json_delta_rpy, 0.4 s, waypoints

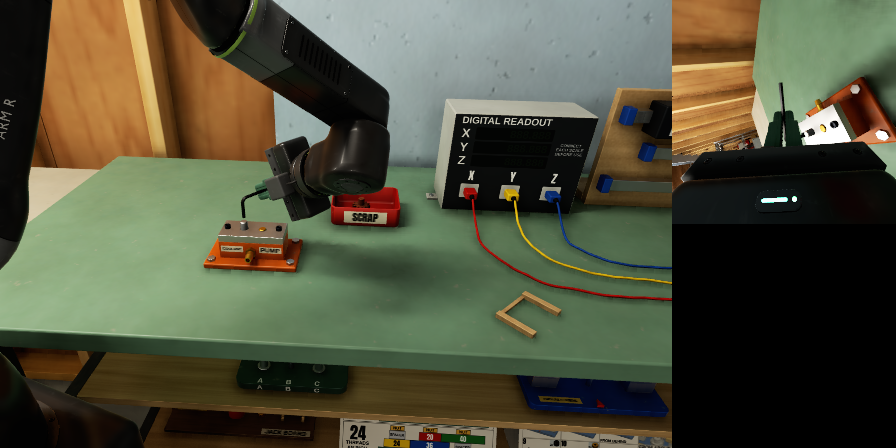R 501 -123 109, 37 80 -48, -17 -45 -88, 4. Camera -69 -455 415, 82 30 -49, 35 -94 2

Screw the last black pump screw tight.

{"arm": {"position": {"x": -5.8, "y": 25.8, "z": -6.6}, "rotation": {"roll": 0.2, "pitch": -0.5, "yaw": 4.6}, "grip": 0.00}}
